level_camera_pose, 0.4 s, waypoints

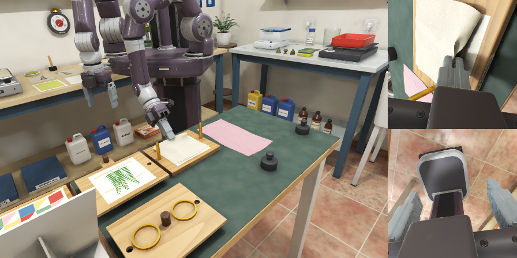R -368 330 851, 0 100 0, -96 0 29, 94. L -112 446 768, 47 71 -53, -46 71 53, 3. Base. Camera 490, -3 48 88, 100 5 0
R408583463500600500404500529094 L472611442547571447454571553003 B500500500

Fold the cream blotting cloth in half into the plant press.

L472611442547571447454571553015
